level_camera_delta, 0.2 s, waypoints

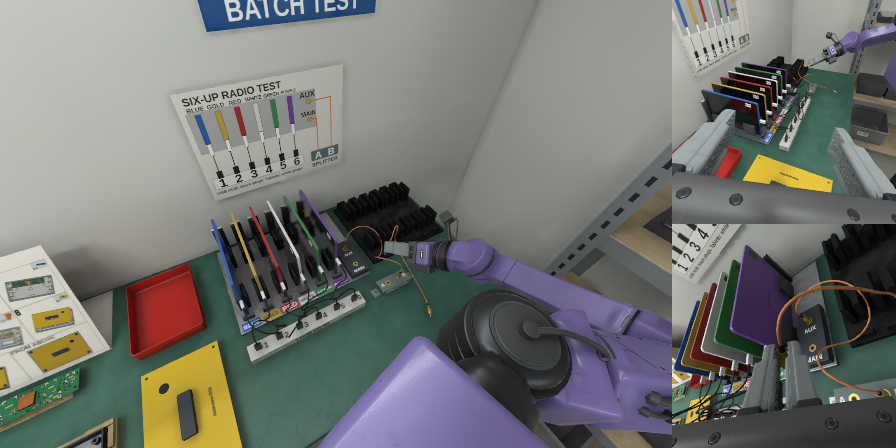R 144 558 439, -72 45 53, 69 55 47, 11. L -385 348 21, 62 29 73, 72 18 -67, 94. Base. Head -42 47. Camera 1535, 0 73 68, 100 0 0

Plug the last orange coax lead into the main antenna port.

R483498508531502482489 L500500500 B500500500
